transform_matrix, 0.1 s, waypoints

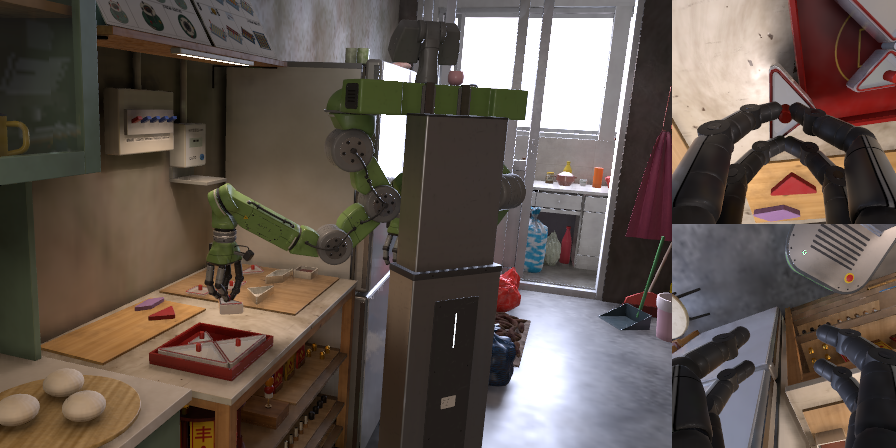R 326 -146 110, 0 0 -100, -46 89 0, 60, tips 18 -38 147, 18 37 147, -18 37 147, -18 -38 147. L 163 504 106, 1 0 -100, -55 84 -1, 4, tips 18 11 145, 18 -9 145, -18 -3 146, -18 6 146. Base. Camera -1296 929 616, 87 -45 -20, -45 -89 5
right matrix: -0.890 -0.455 0.001 0.326 -0.455 0.890 0.002 -0.146 -0.001 0.001 -1.000 0.110; gripper: 0.060; thumb: 0.018 -0.038 0.147; index: 0.018 0.037 0.147; middle: -0.018 0.037 0.147; ring: -0.018 -0.038 0.147
left matrix: -0.837 -0.547 0.011 0.163 -0.547 0.837 0.001 0.504 -0.010 -0.005 -1.000 0.106; gripper: 0.004; thumb: 0.018 0.011 0.145; index: 0.018 -0.009 0.145; middle: -0.018 -0.003 0.146; ring: -0.018 0.006 0.146
base: 0.000 0.000 0.000

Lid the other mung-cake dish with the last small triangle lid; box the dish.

right matrix: -0.890 -0.455 0.001 0.326 -0.455 0.890 0.001 -0.146 -0.001 0.001 -1.000 0.109; index: 0.018 0.038 0.147; middle: -0.018 0.038 0.147
left matrix: -0.735 -0.678 0.004 0.085 -0.678 0.735 -0.001 0.485 -0.002 -0.003 -1.000 0.100; gripper: 0.000; thumb: 0.018 -0.018 0.127; index: 0.018 0.032 0.115; middle: -0.018 0.039 0.111; ring: -0.018 -0.034 0.115
